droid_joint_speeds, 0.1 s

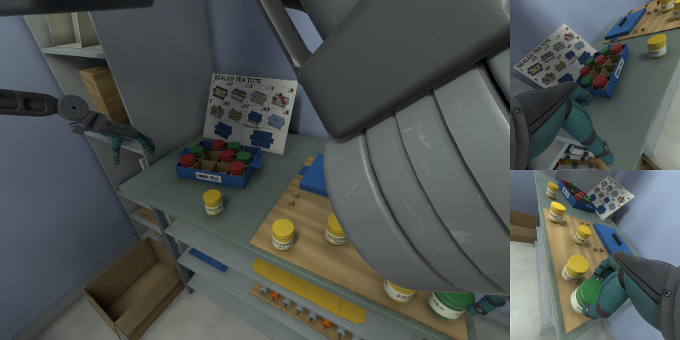R joints -45 28 46 65 99 -68 -111, 55 -630 91, 0 0 -100, 87 50 0, 47, tips 15 13 124, 24 76 125, 6 75 125, -10 41 57. L joints -27 48 -20 112 45 -32 -23, 303 246 114, 0 0 -100, -71 71 0, 96, tips 15 12 123, 21 -106 124, 4 -106 125, -13 -107 122. Torso joints 610. Base. Camera -242 -350 532, 77 23 -59, 26 -97 -5

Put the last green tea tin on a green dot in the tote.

[-0.45, -0.01, 0.12, 0.61, 0.17, 0.05, 0.35, 0.66, 0.000, 0.000, 0.000, 0.000, 0.000, 0.000, 0.000, 0.000, 0.000, 0.000, 0.000, 0.000, 0.02, -0.02, -0.03, -0.05, 0.01, 0.02, -0.03, 0.00, 0.000, 0.000, 0.000, 0.000, 0.000, 0.000, 0.000, 0.000, 0.000, 0.000, 0.000, 0.000, 0.014, 0.000, 0.000, 0.00]
